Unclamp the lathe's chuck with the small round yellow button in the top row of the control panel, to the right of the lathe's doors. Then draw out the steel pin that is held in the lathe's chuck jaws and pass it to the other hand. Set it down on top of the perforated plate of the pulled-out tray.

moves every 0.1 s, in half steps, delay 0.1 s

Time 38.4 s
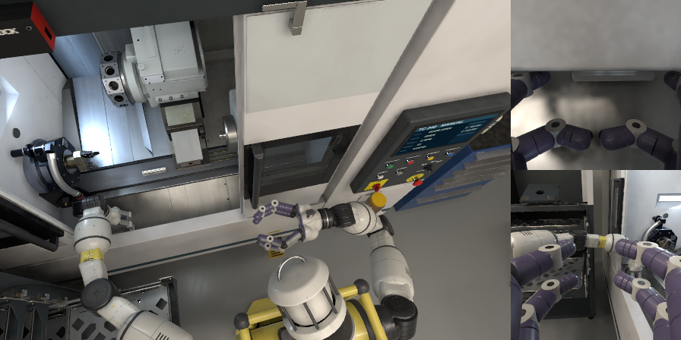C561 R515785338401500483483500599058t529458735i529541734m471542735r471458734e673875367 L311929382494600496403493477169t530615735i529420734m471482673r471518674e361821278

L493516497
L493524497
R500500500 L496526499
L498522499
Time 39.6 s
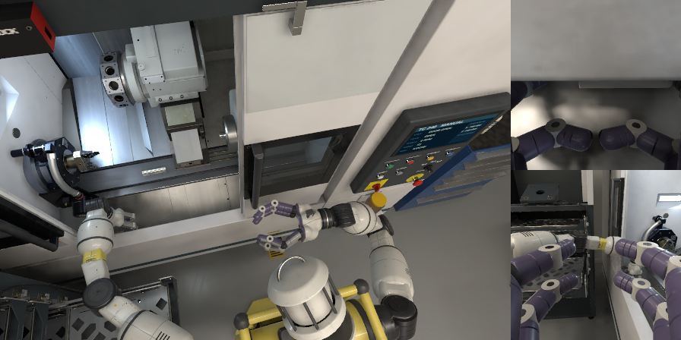C561 R515785338401500483483500599058t529458735i529541734m471542735r471458734e673875367 L315936382497600497403497477178t529624731i529420734m471482673r471518674e362824279

L538496512501498496500
L540498511
L533498509501498498500
L527500508
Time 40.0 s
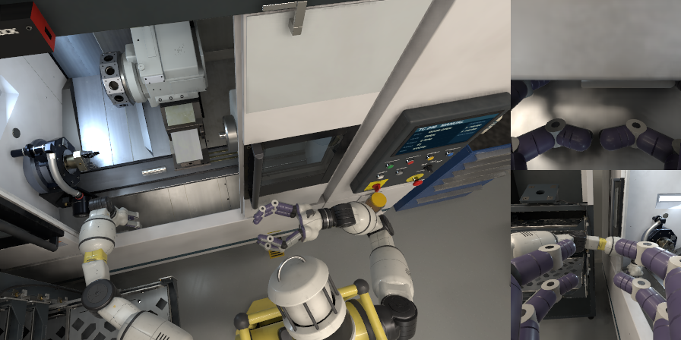C561 R515785338401500483483500599058t529458735i529541734m471542735r471458734e673875367 L321936384499600498403499478180t529626730i529420734m471482673r471518674e361824278

L522500507
hold
L512500506500498498500
hold
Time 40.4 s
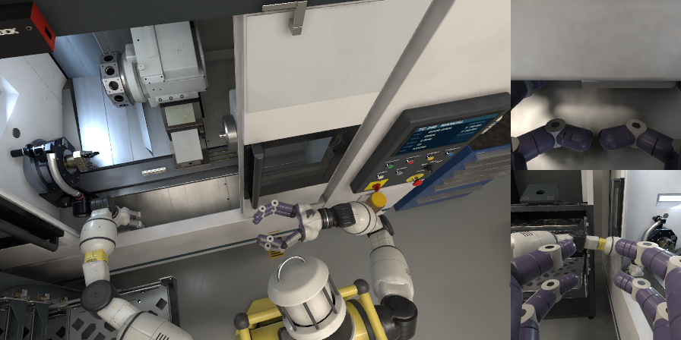C561 R515785338401500483483500599058t529458735i529541734m471542735r471458734e673875367 L324935384500600498403499478181t529626730i529420734m471482673r471518674e360823277

hold
hold
L496500501
L483500498
L470500495
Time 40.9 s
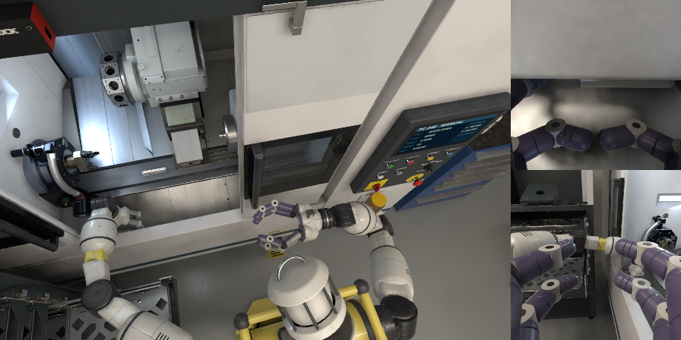C561 R515785338401500483483500599058t529458735i529541734m471542735r471458734e673875367 L323935384500600498403499477177t529623732i529420734m471482673r471518674e361823278

L461500491t500498501
L465498490
R500500500 L476498493
hold
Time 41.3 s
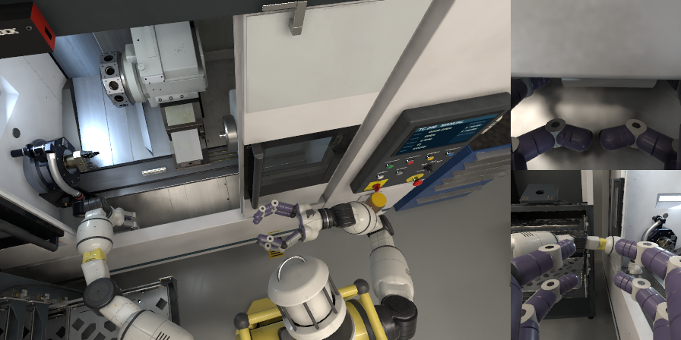C561 R515785338401500483483500599058t529458735i529541734m471542735r471458734e673875367 L316935383501600498403501477172t529617734i529420734m471482673r471518674e362824279

L498500500
hold
L498500500
hold
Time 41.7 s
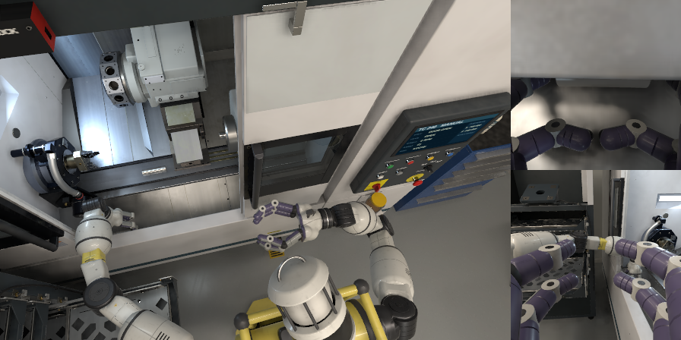C561 R515785338401500483483500599058t529458735i529541734m471542735r471458734e673875367 L315935383501600498403500477172t529617734i529420734m471482673r471518674e362825279

Lt500505498i500515500
Lt500508496i500518500
Lt500493503i500518500
Lt500473510i500503500
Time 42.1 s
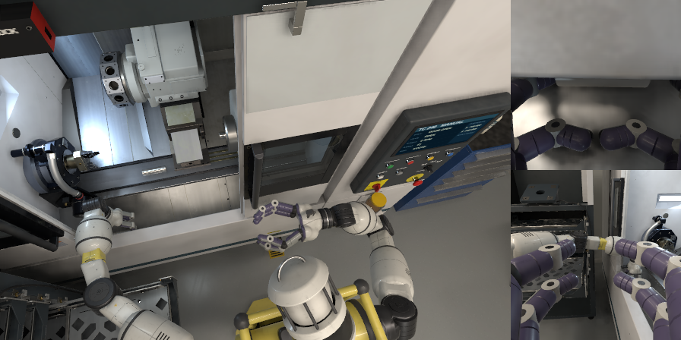C561 R515785338401500483483500599058t529458735i529541734m471542735r471458734e673875367 L315935383501600498403500477166t529623731i529431735m471482673r471518674e362825279

Lt500473510i500515500
Lt500474508
Lt500484504
Lt500489502
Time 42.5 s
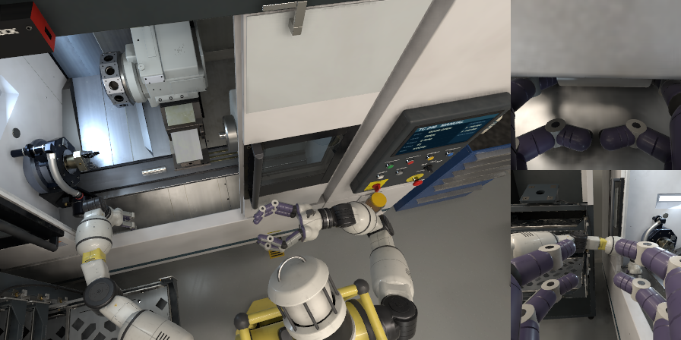C561 R515785338401500483483500599058t529458735i529541734m471542735r471458734e673875367 L315935383501600498403500477131t529591743i529434735m471482673r471518674e362825279

Lt500491502
Lt500491501
Lt500490502
Lt500491501
Lt500490501
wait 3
